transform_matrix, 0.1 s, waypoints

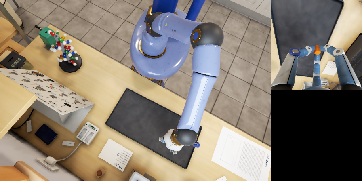R 540 209 112, 0 1 -100, 89 -46 0, 15, tips 0 -14 146, 14 9 146, -14 8 146. Base. Camera 677 28 961, -38 -5 -92, -28 96 6
matrix: 0.461 0.887 0.004 0.540 0.887 -0.461 0.007 0.209 0.008 0.000 -1.000 0.112; gripper: 0.015; thumb: 0.000 -0.014 0.146; index: 0.014 0.009 0.146; middle: -0.014 0.008 0.146
base: 0.000 0.000 0.000

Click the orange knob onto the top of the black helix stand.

matrix: 0.457 0.889 -0.004 0.523 0.889 -0.457 -0.001 0.158 -0.003 -0.003 -1.000 0.126; gripper: 0.001; thumb: 0.000 0.005 0.135; index: -0.011 -0.007 0.128; middle: 0.012 -0.007 0.128
